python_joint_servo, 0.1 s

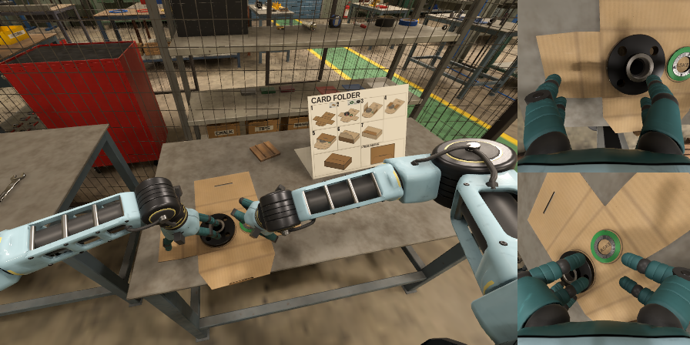R joints 88 38 -110 121 -134 64 45, 460 -62 64, 48 16 -86, -51 -75 -42, 41, tips 19 -29 113, 19 28 113, -19 29 113, -19 -29 113. L joints 68 43 -83 115 -119 82 -16, 450 110 61, 22 -7 -97, 3 -100 7, 112, tips 19 66 132, 19 -66 131, -19 -66 131, -19 66 131. Torso joints 680. Base. Camera 134 -15 584, 70 -13 -70, -18 -98 0
right.servo_j([1.527, 0.660, -1.912, 2.117, -2.347, 1.124, 0.791])
right.gripper.move(0.041)
right.move_thumb(0.019, -0.029, 0.113)
right.move_index(0.019, 0.028, 0.113)
right.move_middle(-0.019, 0.029, 0.113)
right.move_ring(-0.019, -0.029, 0.113)
left.servo_j([1.186, 0.751, -1.449, 2.005, -2.075, 1.424, -0.275])
left.gripper.move(0.112)
left.move_thumb(0.019, 0.066, 0.132)
left.move_index(0.019, -0.066, 0.131)
left.move_middle(-0.019, -0.066, 0.131)
left.move_ring(-0.019, 0.066, 0.131)
torso.move(0.680)
base.move(0.000, 0.000, 0.000)

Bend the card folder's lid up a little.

right.servo_j([1.630, 0.684, -1.993, 1.964, -2.176, 0.900, 0.211])
right.move_index(0.019, 0.029, 0.113)
right.move_middle(-0.019, 0.029, 0.114)
left.servo_j([1.174, 0.771, -1.436, 1.946, -2.165, 1.283, -0.339])
left.move_thumb(0.018, 0.065, 0.132)
left.move_ring(-0.019, 0.065, 0.131)
